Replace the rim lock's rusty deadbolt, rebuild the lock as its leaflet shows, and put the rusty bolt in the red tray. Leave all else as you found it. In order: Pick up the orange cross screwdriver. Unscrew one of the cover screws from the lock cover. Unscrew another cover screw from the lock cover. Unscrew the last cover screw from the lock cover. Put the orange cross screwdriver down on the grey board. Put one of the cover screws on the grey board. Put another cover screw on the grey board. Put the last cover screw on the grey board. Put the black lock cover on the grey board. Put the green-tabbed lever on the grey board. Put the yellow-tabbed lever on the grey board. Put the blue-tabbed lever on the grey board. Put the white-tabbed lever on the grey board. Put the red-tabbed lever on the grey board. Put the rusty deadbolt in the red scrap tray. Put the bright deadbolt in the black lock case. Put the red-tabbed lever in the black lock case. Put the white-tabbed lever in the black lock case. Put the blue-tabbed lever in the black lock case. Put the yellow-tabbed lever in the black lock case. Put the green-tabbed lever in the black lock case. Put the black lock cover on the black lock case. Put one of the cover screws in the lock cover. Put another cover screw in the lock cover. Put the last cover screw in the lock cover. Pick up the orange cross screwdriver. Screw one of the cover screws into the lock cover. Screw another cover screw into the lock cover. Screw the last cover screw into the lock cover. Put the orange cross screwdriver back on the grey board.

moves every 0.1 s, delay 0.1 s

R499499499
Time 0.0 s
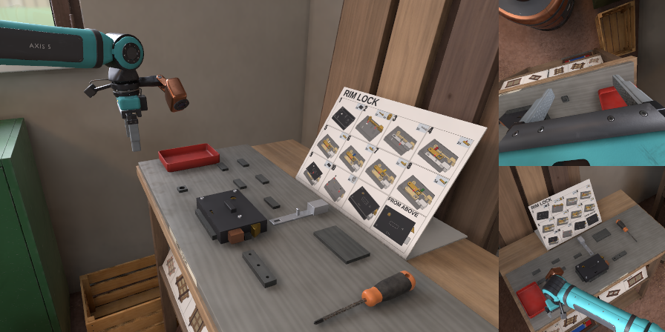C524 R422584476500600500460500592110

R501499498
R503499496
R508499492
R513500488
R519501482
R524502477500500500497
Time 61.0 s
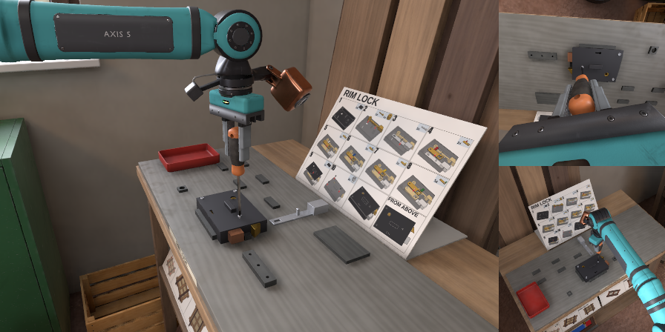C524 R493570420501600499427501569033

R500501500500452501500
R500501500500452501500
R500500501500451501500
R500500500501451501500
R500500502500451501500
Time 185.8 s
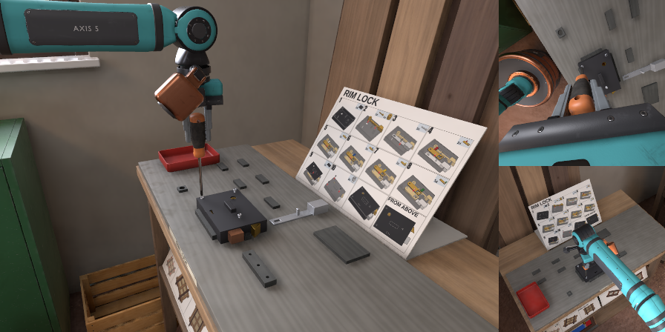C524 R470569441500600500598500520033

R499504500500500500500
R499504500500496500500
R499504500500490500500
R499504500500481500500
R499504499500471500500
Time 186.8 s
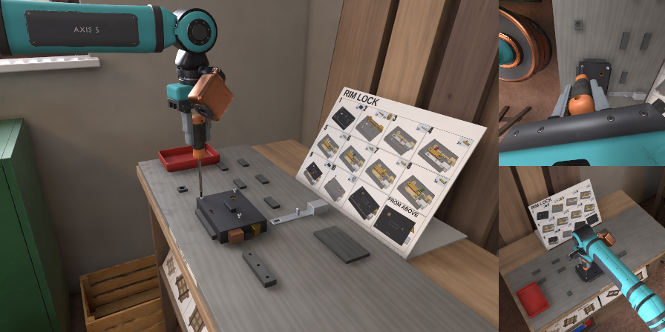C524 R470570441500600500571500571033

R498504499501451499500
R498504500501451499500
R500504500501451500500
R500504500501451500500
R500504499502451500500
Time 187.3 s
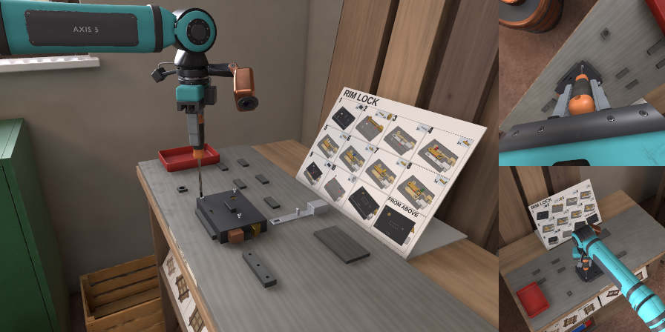C524 R470570441500600499505501600033

R499504499502452500500
R499504499502452500500
R498504499502452500500
R498504499502451500500
R499504499502451501500
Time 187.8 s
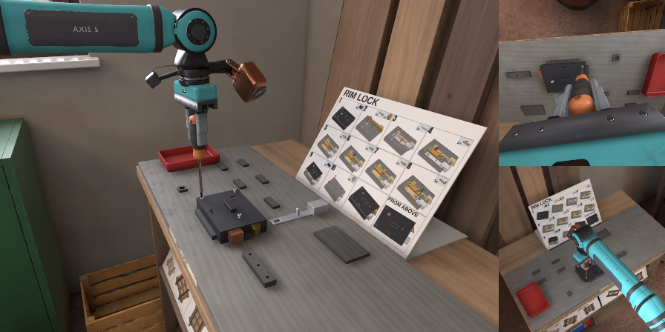C524 R470570441500600499437501577033

R498504501501451501500
R500504501501451502500
R500504501501451502500
R499504500501451502500
R500504500501452502500
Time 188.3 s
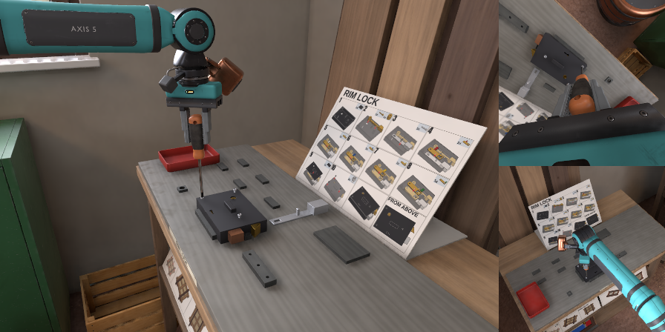C524 R470570440501600499401501514033

R499501498501452501500
R499501500500452501500
R499501500500452501500
R499501500500452501500
R499501500500451501500
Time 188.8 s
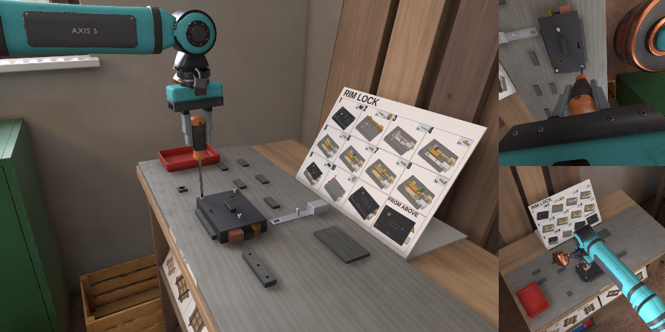C524 R470571440501600500417501444033

R499501500500451501500
R499501500500452501500
R499501499500453501500
R499501500500456501500
R500501500500461501500
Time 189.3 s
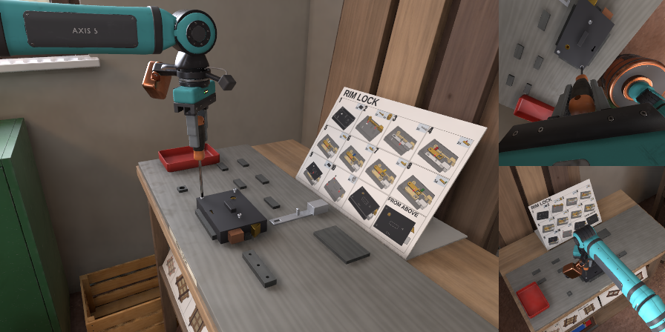C524 R470571440501600500476500403033

R499501501499471501500
R499501499500481501500
R498501499500490500500
hold
hold
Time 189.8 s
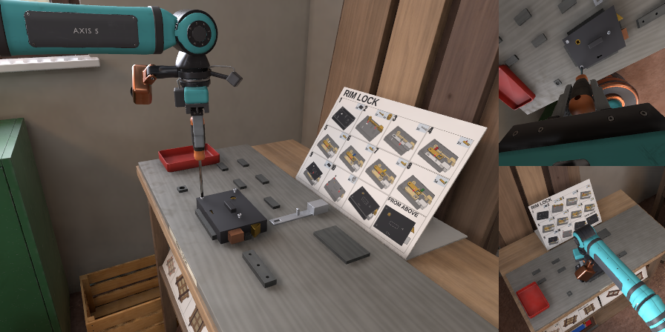C524 R471571440500600500517500402033

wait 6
R499499499
R499496499
R499494500
R498493500
R499494499500505500500
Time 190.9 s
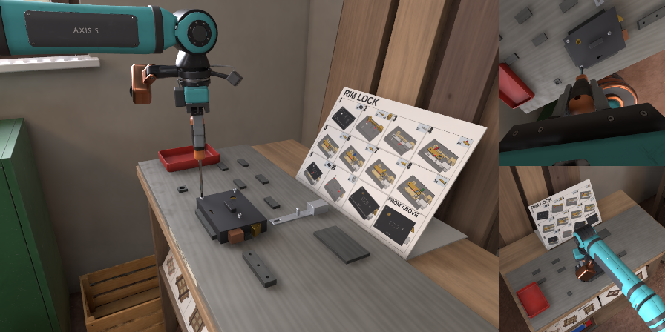C524 R471570440500600500518500402033

R499497500500512500500
R499498499500525500500
R498499499500537500500
R498499499500550500500
R499498499500557500500
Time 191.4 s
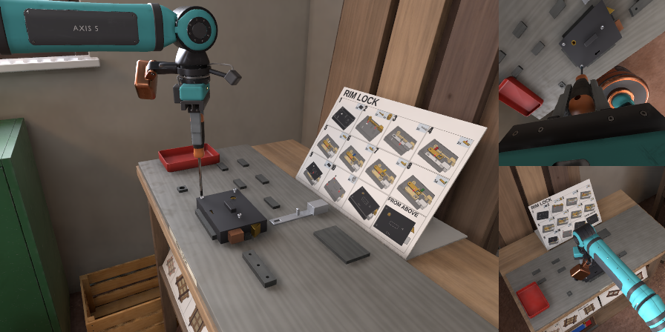C524 R470569440500600500492500400033

R499498500500562500500
R499499499501563500500
R497499499501564499500
R498499499500564499500
R499498499500564500500
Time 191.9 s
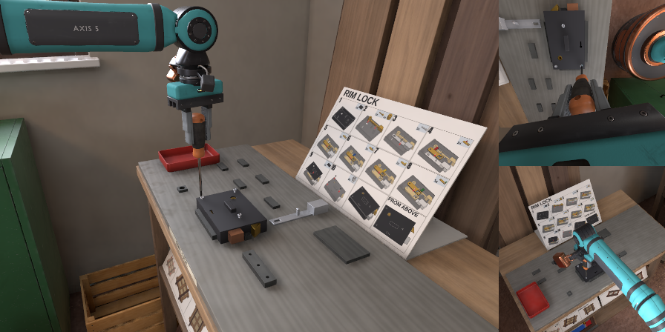C524 R470569440499600500416500446033

R499499500500563500500
R499499500500563500500
R497499500500564499500
R497499500500564499500
R497499500500564499500
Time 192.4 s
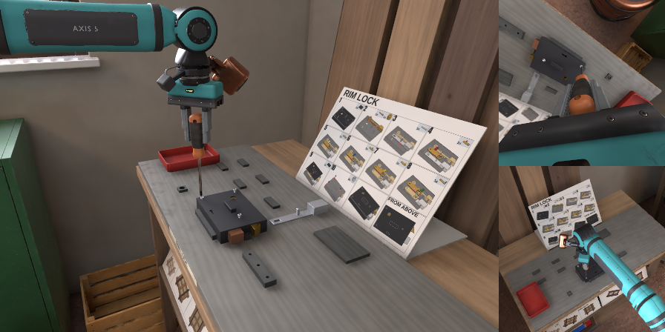C524 R470569440499600500409499541033

R499498500500564500500
R499498500500564500500
R499498500500564500500
R499499502499563500500
R500498502499563500500
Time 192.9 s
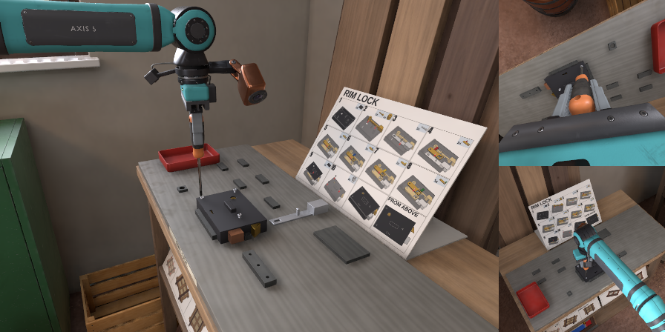C524 R470569441500600501484499599033

R501499500500564501500
R500498500500564500500
R500498500500563500500
R499498500500558500500
R501499500500551501500
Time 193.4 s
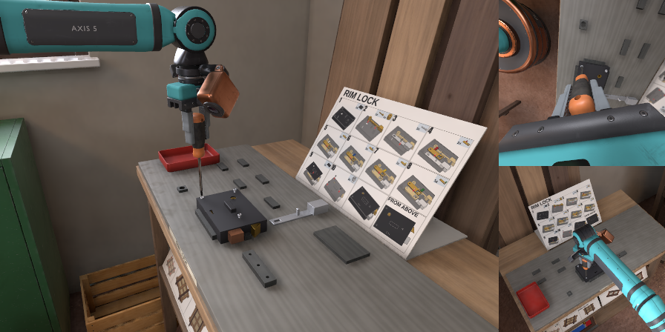C524 R470569441501600500573499569033

R501499499500538501500
R501499499500525501500
R499501499500513500500
R498504499
R498505499
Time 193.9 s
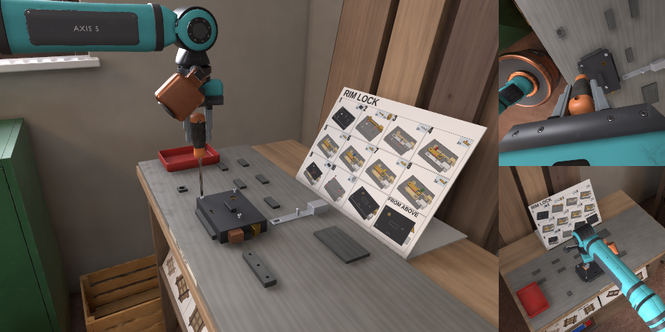C524 R470569441500600500598500520033

R499504499
R499502500500496501500
R499501500500491501500
R499501500500481501500
R499501500500472501500
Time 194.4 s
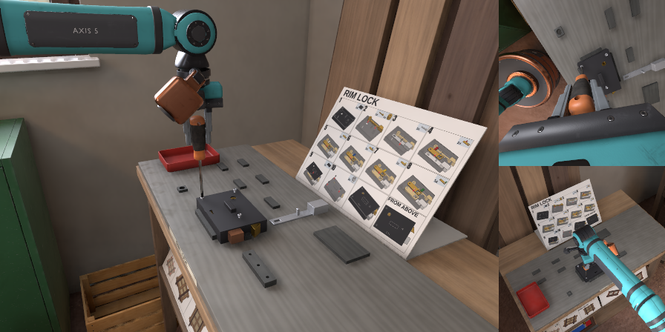C524 R470571441501600500597499523033

R498501500500462501500
R496501500500456500500
R496501500500453500500
R498501500500452501500
R499501500500452502500
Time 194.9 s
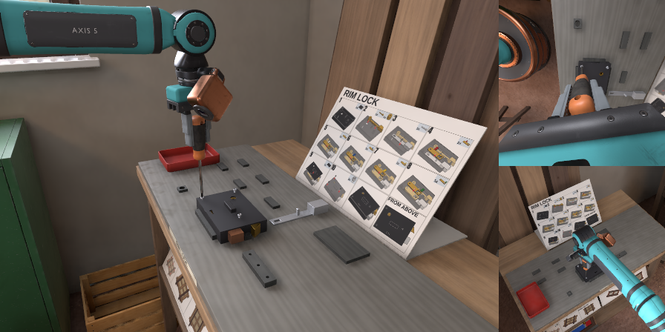C524 R470570441502600500571499571033

R499502500500451502500
R498501499501451501500
R498501499501451501500
R498501498501452501500
R498501498501452501500
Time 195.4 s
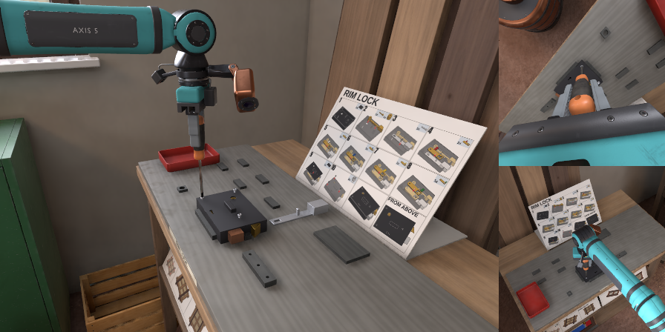C524 R470570441501600499505500600033

R498501498501452501500
R498501500500451501500
R498501499500451501500
R498501499500451501500
R498501497501452501500
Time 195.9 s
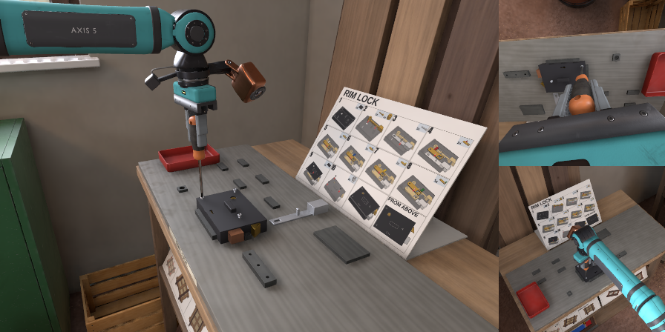C524 R470570441501600500436501577033

R499501499500452502500
R500501498500452502500
R500501500499451502500
R498501498500451501500
R498501499500451501500
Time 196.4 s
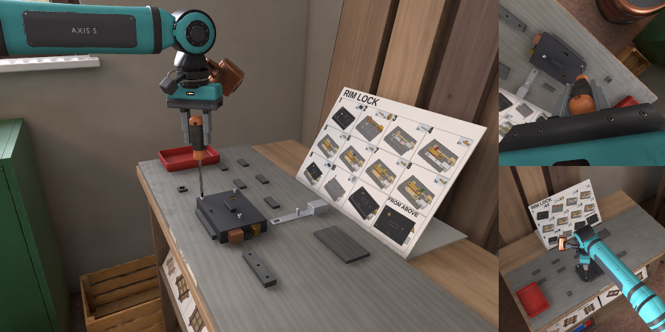C524 R470570440501600500401501515033

R498502499500452501500
R499502500499452502500
R500502500499451502500
R500501500499451502500
R498501498500451501500
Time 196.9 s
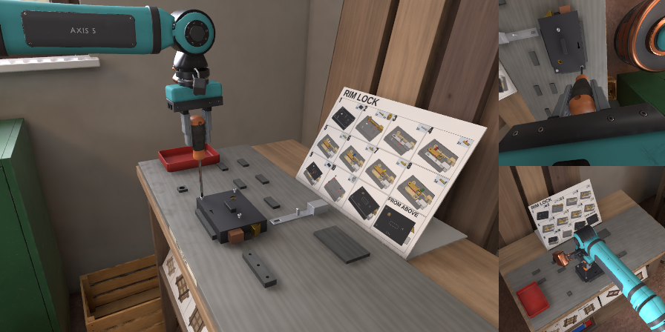C524 R470570440501600500417501444033

R498501499500452501500
R498501499500452501500
R500501500499452502500
R500501500499456502500
R499501500499461501500
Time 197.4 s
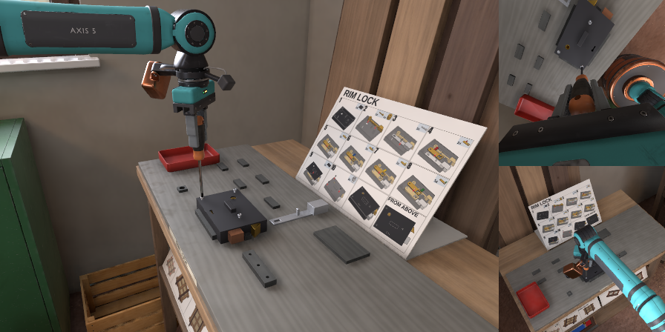C524 R470570440501600501476501403033

R499501500499471501500
R499502500499480501500
R499502500499489501500
R499502500
hold
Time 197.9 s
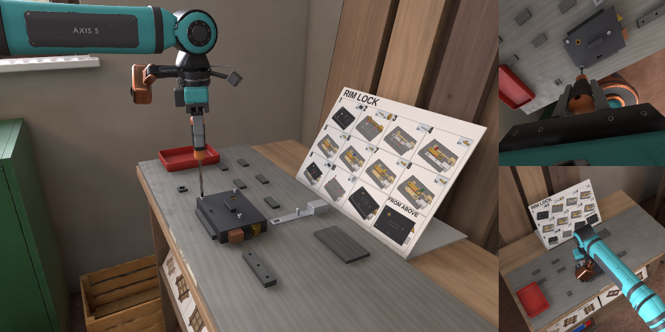C524 R471570440500600500517500402033

hold
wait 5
R499499500
R499496500
R499494500
R498493500500501500500
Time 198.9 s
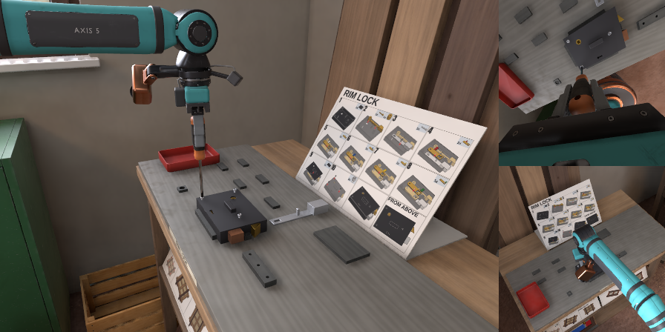C524 R471570441500600499519499402033

R498495498501505500500
R499497499500512500500
R499498499500525500500
R500498499500538500500
R499499499500550500500
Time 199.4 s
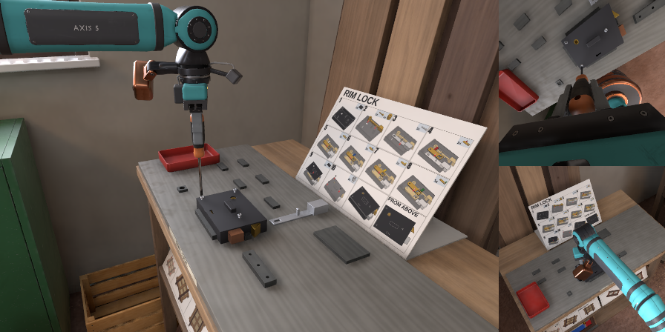C524 R470569441500600500505500400033

R499499498501557500500
R498499498501561500500
R497498498501563499500
R497498499500564499500
R499498500500564500500
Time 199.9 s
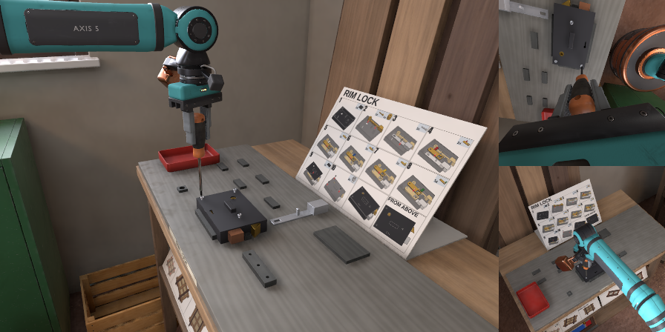C524 R470569440499600500428500431033

R499498501500564500500
R499499501500564500500
R497499500500564499500
R497499500500563499500
R499498500500563500500
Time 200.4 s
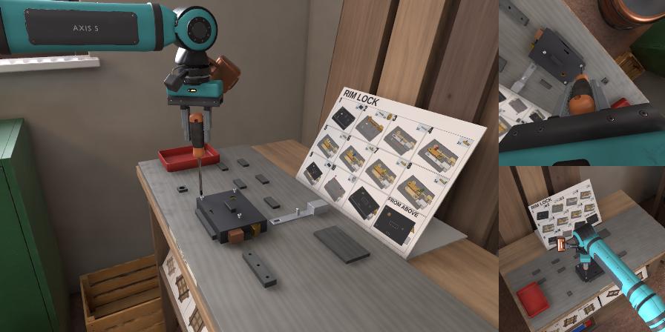C524 R470569441499600500403499522033

R499498500500564500500
R499498500500564500500
R499498501499564500500
R499498501499563500500
R499499501499564500500
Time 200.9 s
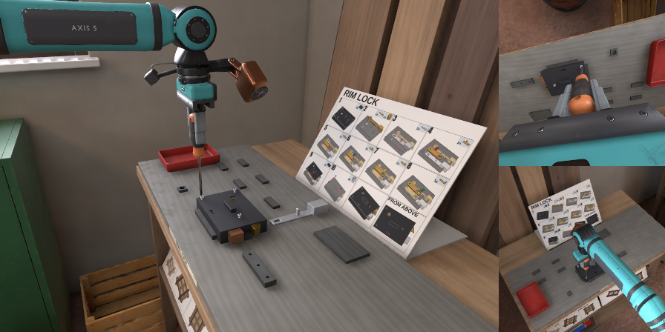C524 R470569441500600501464499593033

R499499499500564500500
R500499499500564500500
R500499500500563500500
R500499502499563500500
R499499500500558500500
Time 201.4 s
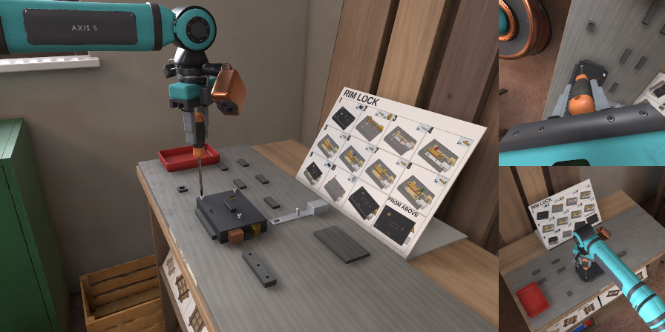C524 R470569441500600501558499581033

R500499499500551500500
R501499499500538501500
R500499500500525501500
R498501501500513500500
R497503500
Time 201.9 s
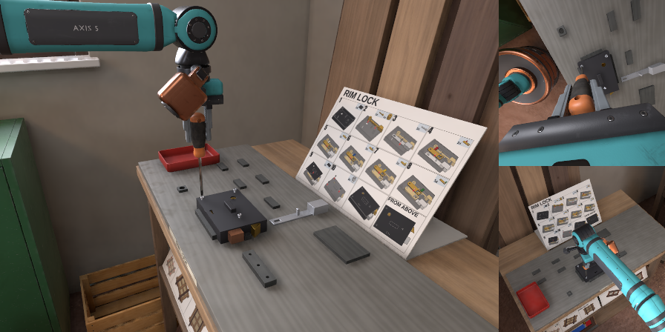C524 R470569441500600500597500524033

R498504500500502500500
R499505499500500500500
R501505499500496501500
R501505499500490501500
R501505499500481501500
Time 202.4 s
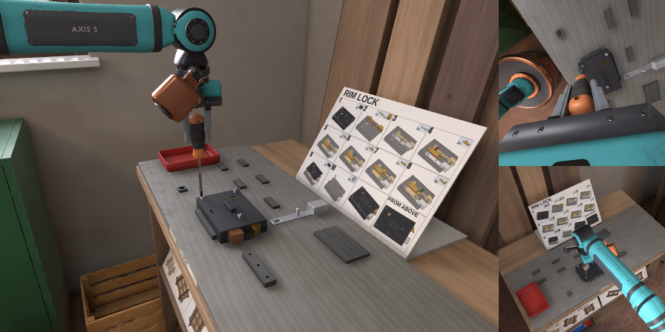C524 R470570441501600500598499520033

R500504499500472500500
R498504499500463499500
R498504499500456499500
R498504499500453499500
R498504499500451499500
